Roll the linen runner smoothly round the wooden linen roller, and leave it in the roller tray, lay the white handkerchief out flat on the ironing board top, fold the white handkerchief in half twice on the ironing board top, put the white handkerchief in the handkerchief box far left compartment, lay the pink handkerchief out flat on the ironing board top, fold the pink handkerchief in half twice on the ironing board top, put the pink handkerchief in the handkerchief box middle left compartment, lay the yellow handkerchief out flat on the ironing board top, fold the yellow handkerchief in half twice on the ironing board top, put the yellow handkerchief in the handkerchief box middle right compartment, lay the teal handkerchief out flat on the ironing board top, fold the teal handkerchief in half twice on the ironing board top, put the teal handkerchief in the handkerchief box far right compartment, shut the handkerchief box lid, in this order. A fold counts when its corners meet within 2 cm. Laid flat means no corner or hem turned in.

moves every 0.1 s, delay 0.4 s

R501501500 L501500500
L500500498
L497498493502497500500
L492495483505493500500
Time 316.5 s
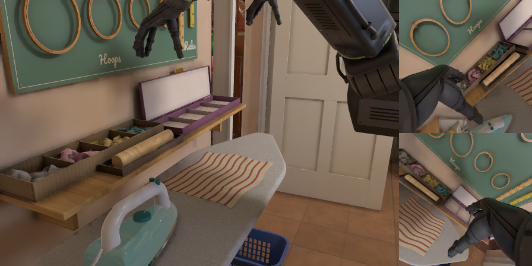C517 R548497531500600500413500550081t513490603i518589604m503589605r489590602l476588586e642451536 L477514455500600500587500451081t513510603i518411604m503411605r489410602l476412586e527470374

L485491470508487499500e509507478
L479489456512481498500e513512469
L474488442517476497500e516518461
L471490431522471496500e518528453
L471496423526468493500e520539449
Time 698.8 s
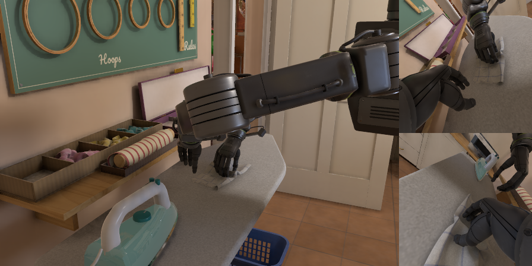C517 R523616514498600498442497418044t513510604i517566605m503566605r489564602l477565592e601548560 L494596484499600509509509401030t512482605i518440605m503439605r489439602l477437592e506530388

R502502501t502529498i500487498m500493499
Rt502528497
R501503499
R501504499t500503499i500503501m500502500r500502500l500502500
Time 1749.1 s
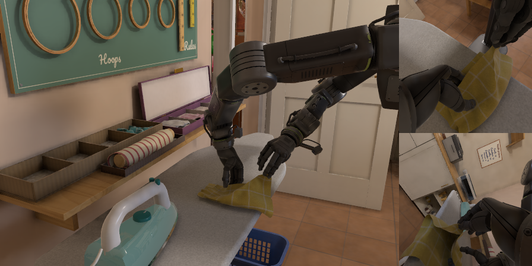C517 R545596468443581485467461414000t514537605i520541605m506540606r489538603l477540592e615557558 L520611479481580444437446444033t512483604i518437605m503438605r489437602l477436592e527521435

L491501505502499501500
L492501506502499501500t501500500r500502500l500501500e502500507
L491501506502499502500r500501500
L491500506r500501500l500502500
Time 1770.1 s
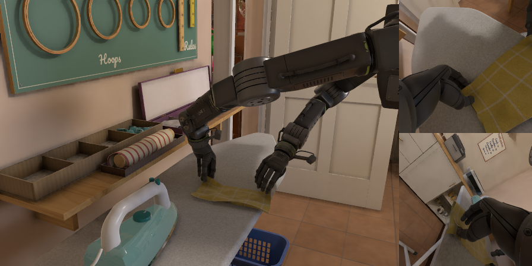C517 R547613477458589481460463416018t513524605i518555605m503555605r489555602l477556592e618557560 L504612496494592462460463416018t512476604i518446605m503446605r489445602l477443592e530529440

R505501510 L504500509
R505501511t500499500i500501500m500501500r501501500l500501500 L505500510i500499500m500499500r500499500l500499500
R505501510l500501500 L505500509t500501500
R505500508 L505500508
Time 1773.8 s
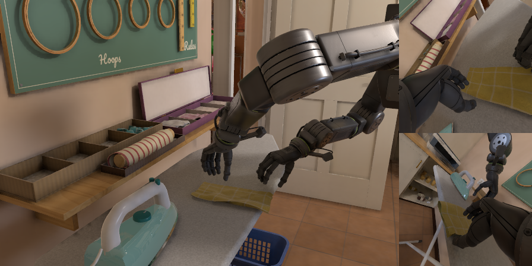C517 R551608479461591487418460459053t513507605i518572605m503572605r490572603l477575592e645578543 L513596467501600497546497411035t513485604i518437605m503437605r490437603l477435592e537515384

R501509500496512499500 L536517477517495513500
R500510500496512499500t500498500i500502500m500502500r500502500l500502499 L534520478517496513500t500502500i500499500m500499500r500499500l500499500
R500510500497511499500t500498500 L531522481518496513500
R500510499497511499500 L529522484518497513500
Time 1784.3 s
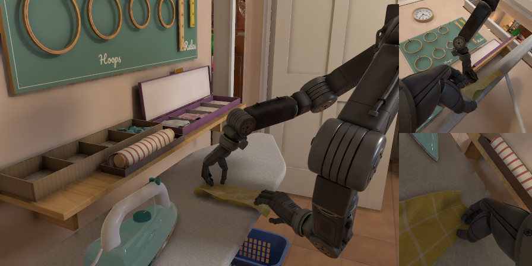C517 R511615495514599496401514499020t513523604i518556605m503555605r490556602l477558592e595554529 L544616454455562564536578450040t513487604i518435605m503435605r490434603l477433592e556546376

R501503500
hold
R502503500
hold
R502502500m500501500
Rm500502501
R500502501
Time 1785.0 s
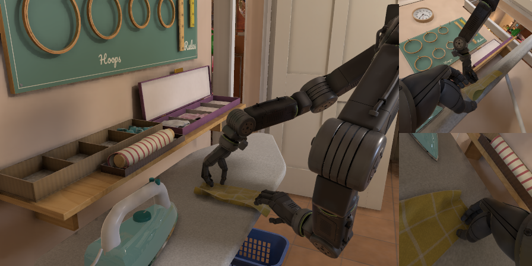C517 R511616495513599496401513499019t513523604i518555605m503555605r490556602l477558592e595554528 L544616454455562564536578450040t513487604i518435605m503435605r490434603l477433592e556546376

R498502500i500500501
R496502500
R495501500
R495501500
R494501500i500504500m500503501
R494502500i500504500
R495502500m500503501
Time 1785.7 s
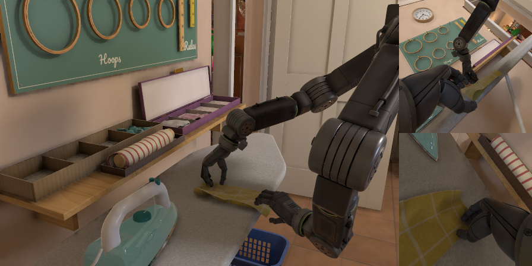C517 R510616495513599496401513499018t513523604i518554605m503554605r490556602l477558592e595553528 L544616454455562564536578450040t513487604i518435605m503435605r490434603l477433592e556546376

Ri500503501m500504502
hold
hold
R500502501
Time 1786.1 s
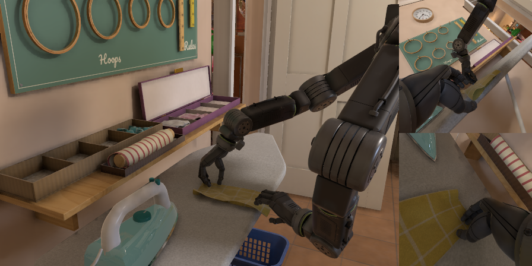C517 R508616495514599496401513499019t513523604i517555605m503555605r490556602l477558592e593552526 L544616454455562564536578450040t513487604i518435605m503435605r490434603l477433592e556546376

hold
Rm500505501
Ri501503500
hold
Rm500504502
Ri500503501
Rm499504502
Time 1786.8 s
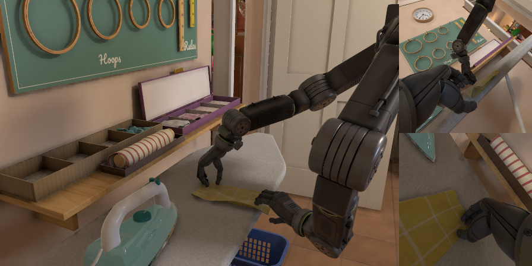C517 R507616495513599496401513499019t513523604i517555605m504555605r490556602l477558592e592551524 L544616454455562564536578450040t513487604i518435605m503435605r490434603l477433592e556546376

R501500500
R501497500
R501493500e498496505
R501490500i500501500e497494508
R503487500501500501500t500499500i500498500m501500500e498494514
R507486500501499505500i500498499m501497499e503498524
R513485499501498509500r500501500e510502533
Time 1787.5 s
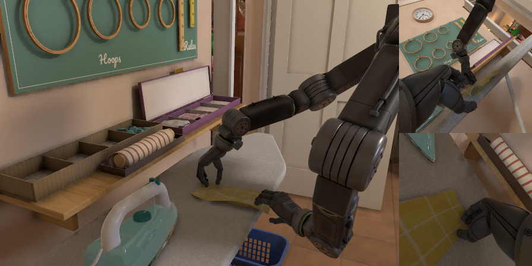C517 R507615495513599496401513499022t513523604i518558606m503557606r490556602l477558592e592551525 L544616454455562564536578450040t513487604i518435605m503435605r490434603l477433592e556546376

R522484498500497512500m500498499e518507540
R531484495500496513500t500499500m500500499l500501500e524512542
R540483492500496514500
R545483490500496514500i500501500r500501500
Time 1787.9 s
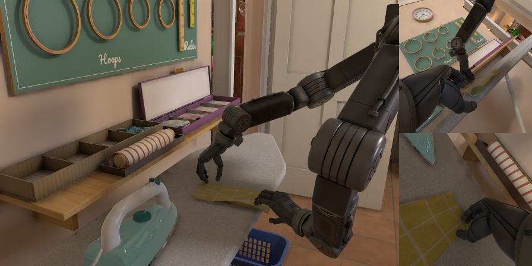C517 R507612494512599497401512499022t513523604i518557606m504558606r490556602l477558592e592550528 L544616454455562564536578450040t513487604i518435605m503435605r490434603l477433592e556546376

R547485487500496514500
R547488486500496514500t500499500m500501500l500501500
R546492486500496514500
R544495485499496515500t500498500i500502500m500502500r500502500l500502500
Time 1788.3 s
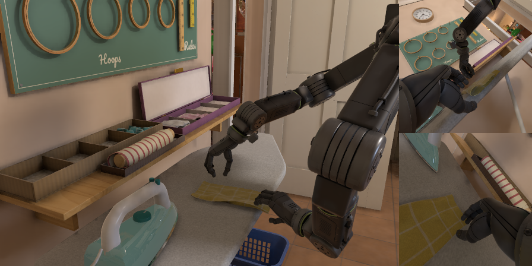C517 R514606493499600498400499495022t512522604i518556605m504557605r490557602l477559592e598553540 L544616454455562564536578450040t513487604i518435605m503435605r490434603l477433592e556546376

R543498484499496516500e535519510
R542500481499495518500t500497500i500503500m500503500r500503500l500503500
R544503479499495519500
R544506478499494519500t500497500i500503500m500503500r500503500l500503500
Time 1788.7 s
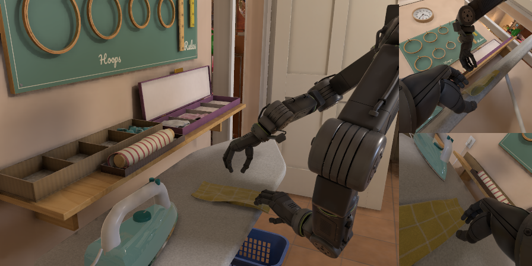C517 R527602489484599498402484491024t512521604i518557605m504558605r490558602l477559592e609559549 L544616454455562564536578450040t513487604i518435605m503435605r490434603l477433592e556546376

R543508479499495520500e543523497
R539509482499495520500t500497500i500503500m500503500r500503500l500503500
R532510485499495520500
R524511489499494519500
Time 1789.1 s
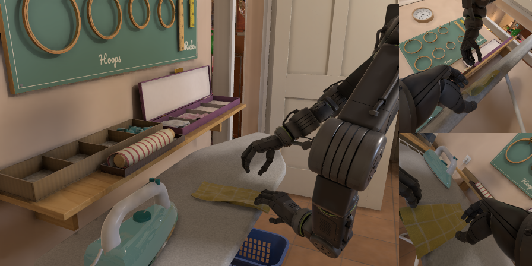C517 R540601484466594496407466487029t512519604i518560605m504560605r490561602l477562592e620565551 L544616454455562564536578450040t513487604i518435605m503435605r490434603l477433592e556546376

R515513493499495517500l500501500
R509515496499496514500t501498500i500501500m500501500r500501500l500501500
R505519497499497512500
R502522497499497510500r500501500l500501500
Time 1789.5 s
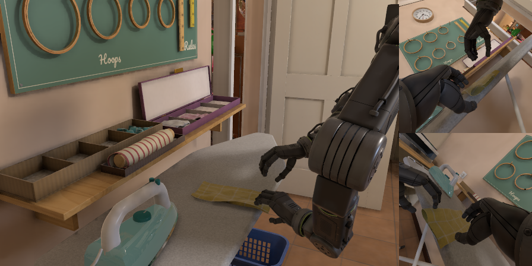C517 R552603478446584493418446482035t512516604i518563605m504564605r490564602l477565592e635573550 L544616454455562564536578450040t513487604i518435605m503435605r490434603l477433592e556546376

R500525496499497510500t500499500
R499527495499497510500i500501500m500501500r500501500l500501500
R500530494498498510500e496505486
R500528494498498509500e493504486
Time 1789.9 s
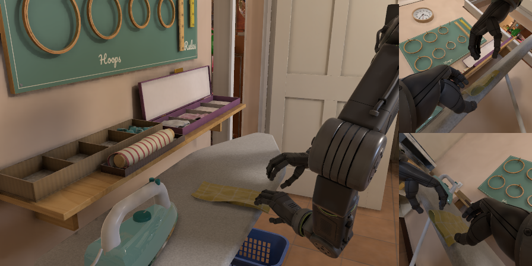C517 R554606476435576490427435480038t513514604i518564605m504565605r490565602l477566592e640575548 L544616454455562564536578450040t513487604i518435605m503435605r490434603l477433592e556546376

R501520496
hold
R501505499
hold
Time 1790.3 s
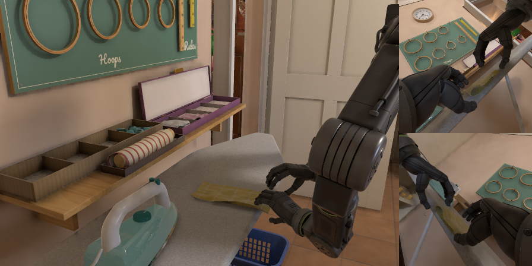C517 R553615475427567487436426479039t513513604i518565605m504566605r490566602l477567592e641577543 L544616454455562564536578450040t513487604i518435605m503435605r490434603l477433592e556546376

hold
hold
hold
L500502503500499500500
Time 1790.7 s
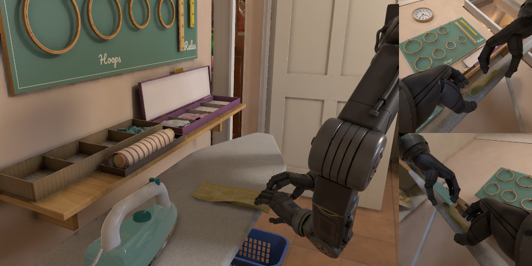C517 R553618474425564485439423479040t513513604i518565605m504566605r490566602l477567592e640577542 L544616454455562564536578450040t513487604i518435605m503435605r490434603l477433592e556546376

L500504505499498500500
L500505507
L499505507499498500500
L498504508499498499500
L498503508499497499500
L497502508499497499500
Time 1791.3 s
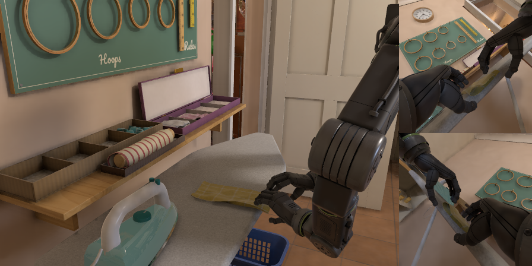C517 R553618474425564485439424479040t513513604i518565605m504566605r490566602l477567592e640577542 L544616455454562564537578450040t513487604i518435605m503435605r490434603l477433592e556547376

L498502508
L497501508
L497501507499499500500
L496500507
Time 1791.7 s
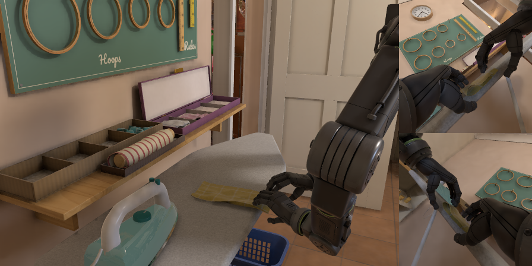C517 R553618474425564485439424479040t513513604i518565605m504566605r490566602l477567592e640577542 L543617457453563562538577450040t513487604i518435605m503435605r490434603l477433592e556548378

L496500506
L496498505
L498497503
L499495501
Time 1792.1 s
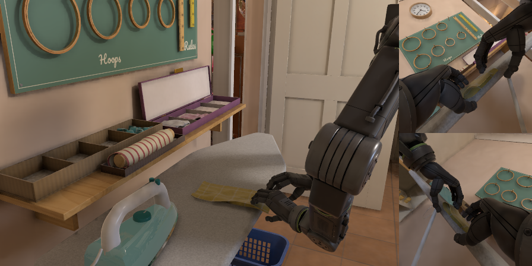C517 R553618474425564485439424479040t513513604i518565605m504566605r490566602l477567592e640577542 L542618459452564561540577450040t513487604i518435605m503435605r490434603l477433592e556549379

L500494500
L500493500
L501493500
L501492500
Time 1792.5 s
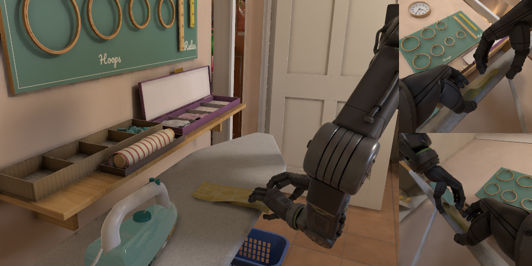C517 R553618474425564485439424479040t513513604i518565605m504566605r490566602l477567592e640577542 L541617461452564560540577450040t513487604i518435605m503435605r490434603l477433592e555549379

L501492500
L501492500
L501492500
L500493501
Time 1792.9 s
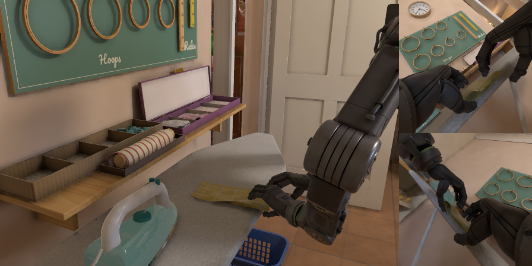C517 R553618474425564485439424479040t513513604i518565605m504566605r490566602l477567592e640577542 L541615461452564560540577450040t513487604i518435605m503435605r490434603l477433592e555548378

L500494502
L500496502
L500497501
hold
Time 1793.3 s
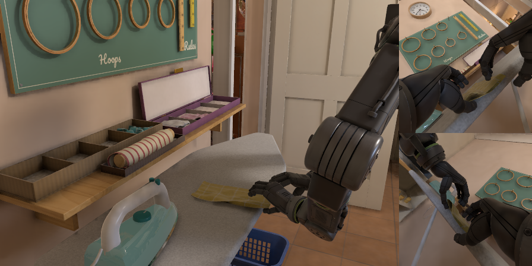C517 R553618474425564485439424479040t513513604i518565605m504566605r490566602l477567592e640577542 L541612461452564560540577450040t513487604i518435605m503435605r490434603l477433592e555546377

hold
hold
hold
L502503499t500495500i500505500m500505500r500506500l500503500
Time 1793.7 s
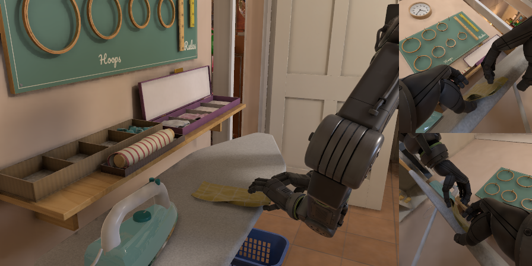C517 R553618474425564485439424479040t513513604i518565605m504566605r490566602l477567592e640577542 L541611461452564560540577450040t513487604i518435605m503435605r490434603l477433592e555545376

L503506497t500492500i500507500m500508500r500508500l500506500
L504508495t500488500i500511500m500512500r500512500l500510500
L504509494t500496500i500504500m500505500r500506500l500503500
L504509494t500497500i500504500m500505500r500506499l500504500
L504509495t500497500i500504500m500505500r500506499l500505500
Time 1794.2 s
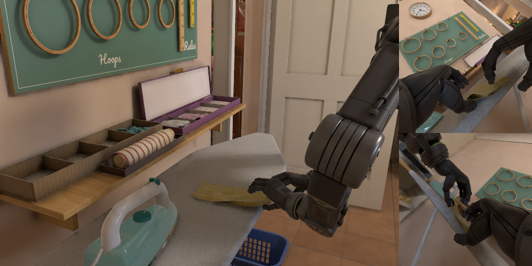C517 R553618474425564485439424479040t513513604i518565605m504566605r490566602l477567592e640577542 L540611461452564560540577450036t513485604i518437605m503437605r490437603l477434592e555545376

Lt500497500r500506500l500505500
Lt500496500i500504500m500505500r500505500l500506500
Lt500496500i500505500m500505500r500505500l500506500
L501501500t500496500m500505500r500505500l500506500
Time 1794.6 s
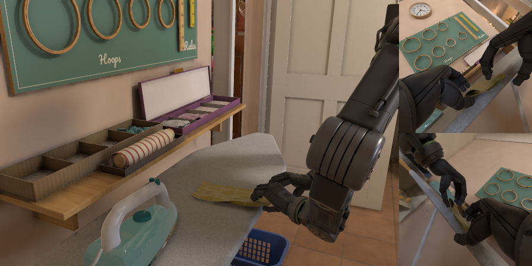C517 R553618474425564485439424479040t513513604i518565605m504566605r490566602l477567592e640577542 L541613459452564560540577450020t513478604i518444605m503446605r490447602l477441592e555546376

Lt500496500i500505500m500506500r500505500l500506500
Lt500496500i500505500m500506500r500505500l500506499
Lt500496500i500505500m500506500r500505500l500506499
Lt500496500i500505499m500506499r500505500l500506500
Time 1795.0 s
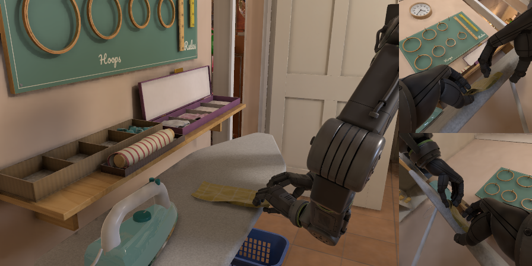C517 R553618474425564485439424479040t513513604i518565605m504566605r490566602l477567592e640577542 L542614459452564560540577450010t513473604i518450605m503452606r490453602l477449592e556547376

Lt500496500i500505499l500505500
Lt500495500i500505499
Lt500493500
Li500505498
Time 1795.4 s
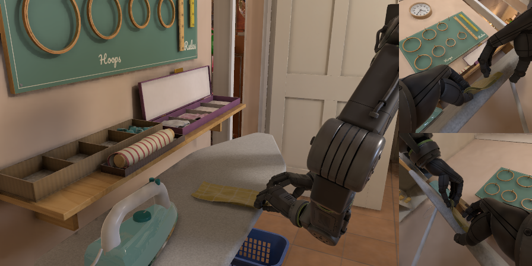C517 R553618474425564485439424479040t513513604i518565605m504566605r490566602l477567592e640577542 L542614459452564560540577450000t513469604i518456606m503459606r489459602l477456591e556547376

Lt501488496i499506498m501504498
L501501500t502479492i498511496m501507497
R499501500 L501500499t503474488i497514494m501508496
R497500500 L500497499500500498500
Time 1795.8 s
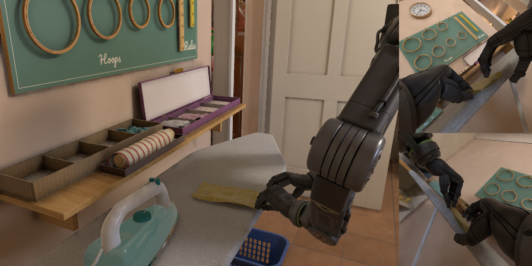C517 R553618474425564485439424479040t513513604i518565605m504566605r490566602l477567592e640577542 L542614459452564560540577450000t513469606i518457606m503460606r490462602l477460592e556547376

R495499500 L500495498499500496500
R494499499 L499492498499500495500
R494499499 L500491498498501495500
R494499499 L500491498498501494500
R494499500 L499491498498501494500
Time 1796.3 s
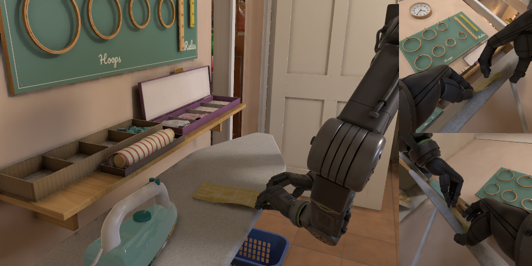C517 R553619474425564485439424479040t513513604i518565605m504566605r490566602l477567592e640577542 L542614458452564560540577450000t513467605i521459605m502460606r490462602l477460592e556546376

R494499499 L499491499499500494500
R495499499 L499492499499500495500
hold
hold
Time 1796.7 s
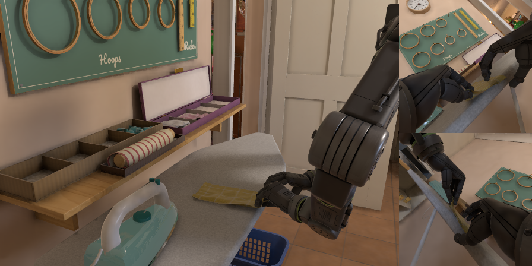C517 R551618474425564485439424479040t513513604i518565605m504566605r490566602l477567592e638577541 L542611458456568559544573448000t513466605i522459605m502460606r490462602l477460592e555543374

hold
hold
hold
R499501500
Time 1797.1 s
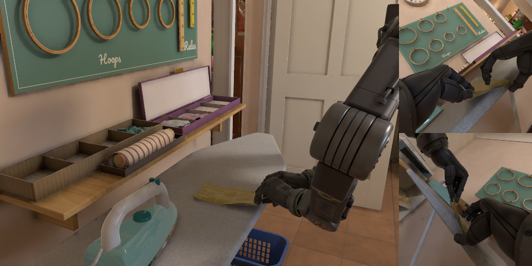C517 R549617473425564485439424479040t513513604i518565605m504566605r490566602l477567592e637577541 L541609457460571558548570447000t513466605i522459605m502460606r490462602l477460592e555539372

R497501499
R495501499
R494501498
R495501498500499501500
R496500498
R498498498
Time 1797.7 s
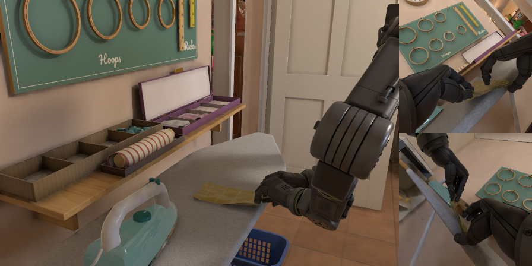C517 R549617473425564485439424479040t513513604i518565605m504566605r490566602l477567592e637577540 L541609457461571558548570447000t513466605i522459605m502460606r490462602l477460592e555539372

R499496499500500500500
R500494500
R500493501
R501492501
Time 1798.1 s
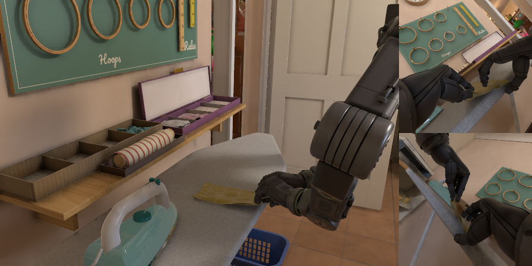C517 R547618472424564485440423479040t513513604i518565605m504566605r490566602l477567592e635577539 L541609457461571558548570447000t513466605i522459605m502460606r490462602l477460592e555539372

R501492501
R501493500
R500493500
R500493499
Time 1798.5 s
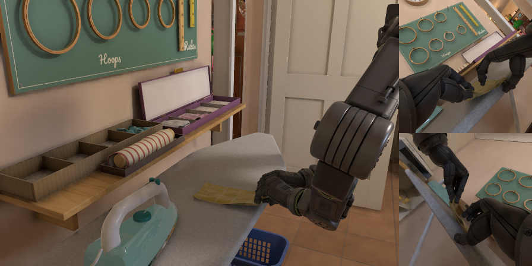C517 R546616472425564485439423479040t513513604i518565605m504566605r490566602l477567592e636577540 L541609457461571558548570447000t513466605i522459605m502460606r490462602l477460592e555539372

R500493500
R500493500
R500494500
R499495500
